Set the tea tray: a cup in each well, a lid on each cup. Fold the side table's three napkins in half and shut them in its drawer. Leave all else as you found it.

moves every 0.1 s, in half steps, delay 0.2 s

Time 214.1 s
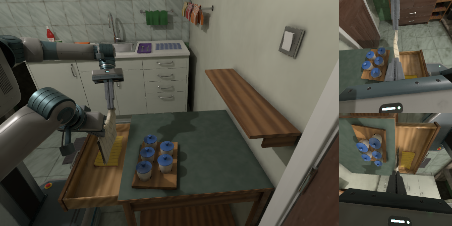C533 R441603383504579562400500505002e387576279 L438603424512572431401500483002e395574545

R493516513 L493518513
R491532522500500494500 L491536520500500494500
R491544525500500492500 L490548524500500492500
R494556522500500492500 L488560522500500492500
R494562514500500492500 L490564518
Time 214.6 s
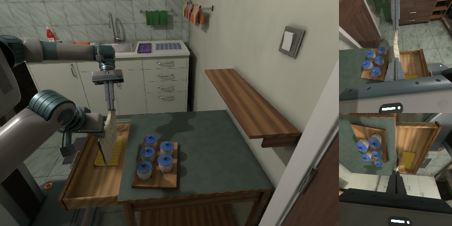C533 R440607385505578562400502505002e386579280 L437607426513572431401502483002e392577548

R494566508 L491570511500500494500
R496570504502500496500 L494572506
R497572503500500497500 L496570501502500496500
R499570501500500497500 L499568501
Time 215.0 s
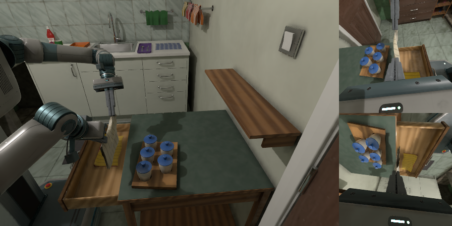C533 R439617388508578562400506505002e384584280 L436618429516571431402506483002e387584550

R499568501499500496500 L497566503502500496500
R497568500 L497566500
R499568499500500494500 L497566500
R499568499 L500568500500500497500
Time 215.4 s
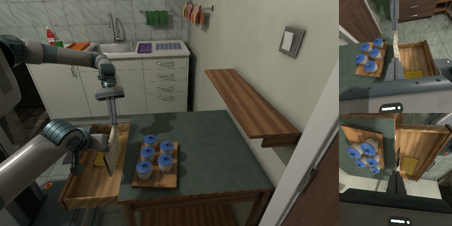C533 R440629388509578562400508505002e381589280 L436630429517571432402508483002e385590550

R500568500 L500570500499500496500e486532494
R500568503500502497500 L501572501
R499570501500502497500 L503570500500498494500
R499570501 L501570499
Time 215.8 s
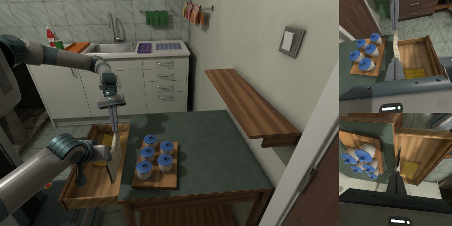C533 R440641388511577562401510505002e378594280 L436641429518571432402509483002e382596549

R497568500500500494500 L499570499
R497566500 L496570498502500496500
R490558501500500494500 L490560501
R483548500 L483550500500500494500
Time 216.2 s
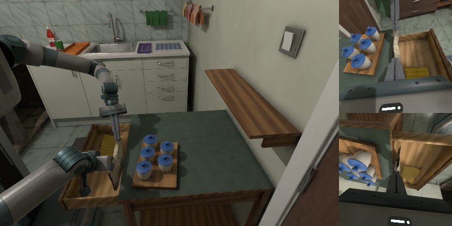C533 R440653388512577562401511505002e376600281 L437653429520570432402511483002e380602548

R473536498500500494500 L476536501
R468528498e480504488 L469528499
R463522499 L465522501500500497500
R463518499500500497500 L463518499500500497500
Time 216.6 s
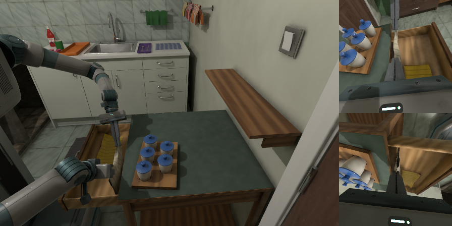C533 R437661388514577563401514505002e372602281 L434662428521570432402513483002e376606547

R462516498500500497500 L462516501502500496500
R460516496500500497500 L460514499
R460516499500500497500 L459514500500500497500
R462516498500500497500 L460516499500500497500
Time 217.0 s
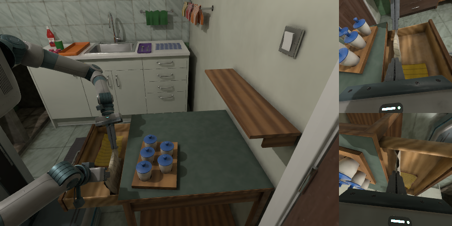C533 R431665387516576563401516505002e368602278 L428665428523570432403515483002e372609549

R463518499 L463518499
R465520498 L465520498500500497500
R465524498 L465522498
R468524498500500497500 L465524498
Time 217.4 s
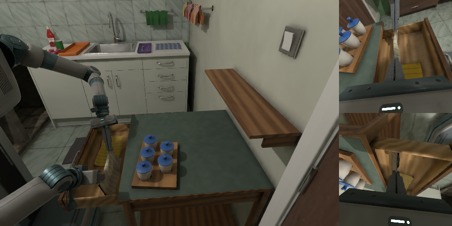C533 R425668387517576563402517505002e364603277 L422668428524570432403517483002e368612550

R466524499 L468524498
R468524498 L468526498
R468526498500500500500 L466526499
R468526498 L466526499
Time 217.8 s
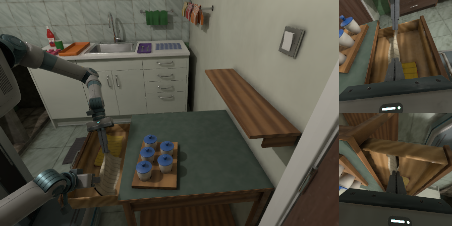C533 R419672387517576563402518505002e360604275 L417672428524569432403517483002e364616550

R469526499 L466524499
R468524498 L468524498
R468526495 L468524498
R468524495 L468526498
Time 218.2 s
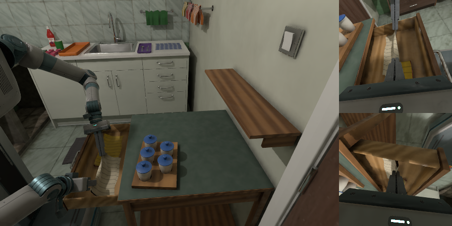C533 R415677386517576563402518505002e357606275 L411677427524570432403517483002e360619550

R469522496 L470524498
R473520498 L473520498
L482512501
R490506501 L490506501
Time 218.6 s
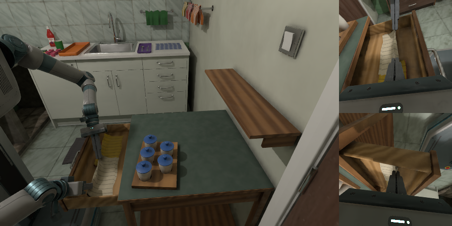C533 R409681386517576563402518505002e354607274 L406681427524569432403517483002e356621549

hold
hold
hold
hold
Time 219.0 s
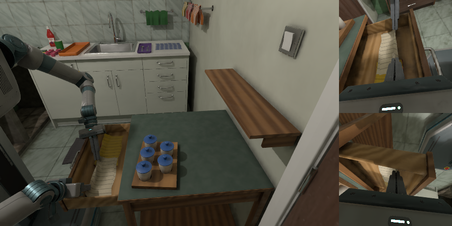C533 R408683386517576563402518505002e353607274 L405683427524569432403517483002e355622549

R499498499500500500516 L499498501500500500516
hold
hold
R499498501
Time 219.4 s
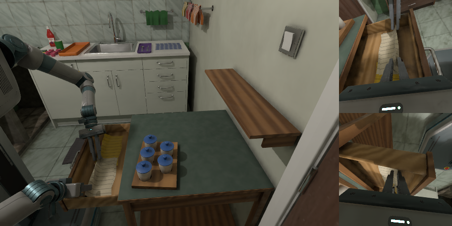C533 R408683385517576563402517505018e353607274 L405683427524570432403517483018e355622549

hold
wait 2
R492494500 L492492500
R486488500 L486488500
R479480498 L480480500
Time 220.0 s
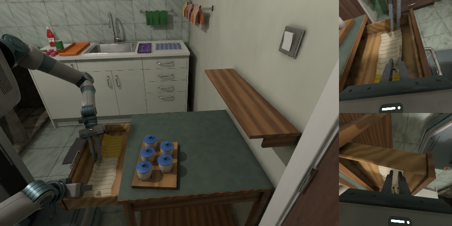C533 R408683385517576563402517505018e353607274 L405683427524570432403517483018e355622549

R477472499 L477472499
R483460500 L484460498
R492448500500500500505 L492450500500500500505
R500438500 L500440500
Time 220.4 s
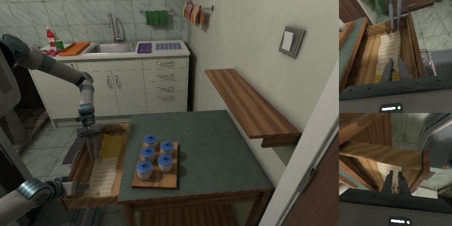C533 R405679385517576563402517506018e352605272 L401679427524570432403517483018e354622551

R506434503500500503500 L503434503500500503506
R510432502500500508500 L507430502498500507500
R511428503500500511504e535466497 L510428502498500510503
R510432502498500513500 L511432500498500513500
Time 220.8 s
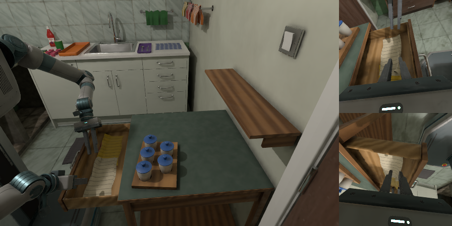C533 R405668385516576563401516506023e353601270 L402668427523570432403516483024e357618552

R507438504498500513500 L513438502498500513500
R506450503 L510450502498502510500
R506462503500498506500 L506464503498502507500
R503476503501498504500 L501478501
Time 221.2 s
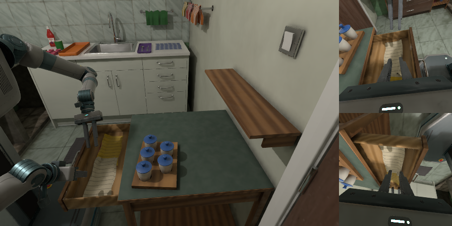C533 R407658386511578562401509506027e359596270 L404658427519571432402509482027e363612553

R500486503500500503504 L500488500500500503504
hold
R499498501500500500497
hold
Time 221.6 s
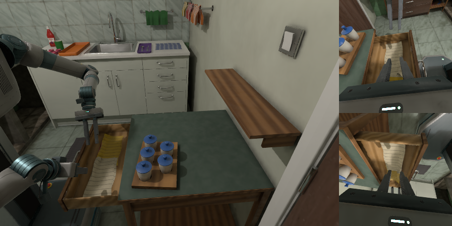C533 R408655386509578562400507506031e360595270 L405655427517571432402507483031e365611553

hold
hold
L499498501501500499503
hold
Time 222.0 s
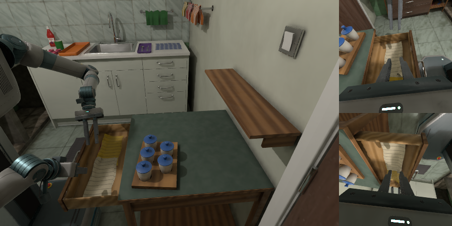C533 R408655386509578562400507505028e360595270 L405655427517571432402507483031e365611553

L497498500500500500494
hold
hold
R497496497497500500504 L487502501503500500500
